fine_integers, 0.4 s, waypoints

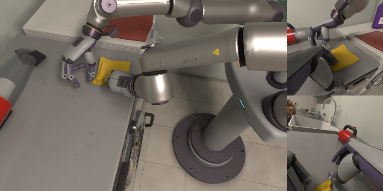R 753 25 41, -3 38 -92, 85 49 18, 30, tips 16 28 137, 25 75 138, 5 75 137, -11 30 88. L 602 28 23, -16 -47 -87, -94 35 -1, 60, tips 16 -13 137, 26 -90 138, 5 -89 138, -11 -31 88. Camera 607 453 574, -9 -55 -83, -100 8 5
75299,2504,4064,-14031,-25222,-4774,3035,1633,2773,13659,2457,7453,13758,550,7463,13746,-1087,3042,8816,60203,2818,2293,15373,-22081,4175,5976,1646,-1319,13686,2598,-8954,13796,550,-8935,13754,-1088,-3052,8777

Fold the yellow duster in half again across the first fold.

75315,2498,4073,-14013,-25218,-4755,3099,1605,2781,13649,2440,7475,13762,550,7487,13737,-1091,3047,8832,60724,3655,4345,15376,-22076,4169,5938,1660,-1407,13688,2614,-8970,13798,550,-8969,13761,-1089,-3055,8791
